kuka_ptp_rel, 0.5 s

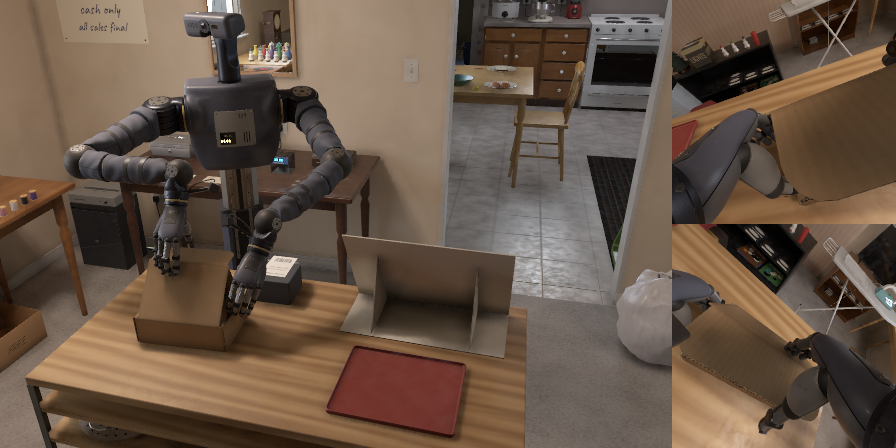R joints 79 42 -85 105 53 -88 86, 559 -180 186, -13 6 -99, 91 -40 -14, 96, tips 15 -13 123, 22 106 124, 4 107 125, -13 107 122, -28 105 102. L joints 72 12 -90 62 66 -39 44, 652 -55 89, -12 -29 -95, -94 33 1, 62, tips 15 -8 124, 21 -85 125, 4 -86 125, -12 -86 122, -28 -88 109. Torso joints 819. Base. Camera 2014 -48 945, -89 17 -43, 20 98 -3

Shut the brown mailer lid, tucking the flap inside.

R: PTP_REL {A1 -0.85, A2 -0.10, A3 0.10, A4 0.03, A5 1.05, A6 0.14, A7 0.00}
R: SET_thumb({thumb_x 0.0, thumb_y 2.1, thumb_z 0.2})
R: SET_index({index_x -0.8, index_y -3.6, index_z 0.5})
R: SET_middle({middle_x 0.0, middle_y -3.0, middle_z 0.5})
R: SET_ring({ring_x 0.0, ring_y -2.0, ring_z 0.0})
R: SET_little({little_x 0.0, little_y -1.6, little_z 1.0})
L: PTP_REL {A1 0.00, A2 0.04, A3 0.00, A4 0.05, A5 -0.01, A6 0.00, A7 0.02}
L: GRIP(61.5)
L: SET_thumb({thumb_x -1.0, thumb_y 0.3, thumb_z 0.5})
